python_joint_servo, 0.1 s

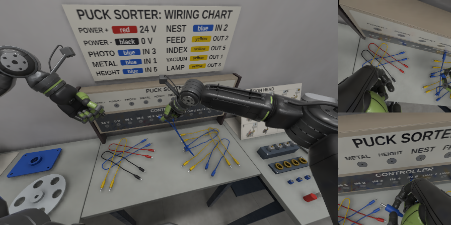R joints 96 11 -91 89 80 -60 97, 478 143 224, -30 52 -80, 94 2 -34, 1, tips 19 35 106, 19 55 108, 7 45 63, -10 43 56, -22 42 51. L joints 123 89 -96 116 119 -90 105, 351 300 331, -5 -87 -49, -37 -44 82, 13, tips 17 -27 107, 17 -67 108, 6 -43 74, -10 -40 66, -22 -39 60. Torso joints 470. Base. Head 13 40. Camera 106 23 598, 74 17 -65, 23 -97 0
right.servo_j([1.670, 0.192, -1.596, 1.561, 1.393, -1.053, 1.694])
right.gripper.move(0.001)
right.move_thumb(0.019, 0.035, 0.106)
right.move_index(0.019, 0.055, 0.108)
right.move_middle(0.007, 0.045, 0.063)
right.move_ring(-0.010, 0.043, 0.056)
right.move_little(-0.022, 0.042, 0.051)
left.servo_j([2.139, 1.560, -1.680, 2.017, 2.078, -1.578, 1.841])
left.gripper.move(0.013)
left.move_thumb(0.017, -0.027, 0.107)
left.move_index(0.017, -0.067, 0.108)
left.move_middle(0.006, -0.043, 0.074)
left.move_ring(-0.010, -0.040, 0.066)
left.move_little(-0.022, -0.039, 0.060)
torso.move(0.470)
base.move(0.000, 0.000, 0.000)
head.move(0.228, 0.698)

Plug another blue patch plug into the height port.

right.servo_j([1.729, 0.154, -1.615, 1.572, 1.371, -1.162, 2.097])
right.gripper.move(0.000)
right.move_thumb(0.021, 0.052, 0.096)
right.move_index(0.022, 0.038, 0.096)
right.move_ring(-0.010, 0.044, 0.055)
left.servo_j([2.141, 1.559, -1.679, 2.017, 2.079, -1.579, 1.842])
left.move_ring(-0.010, -0.040, 0.065)
left.move_little(-0.021, -0.039, 0.060)
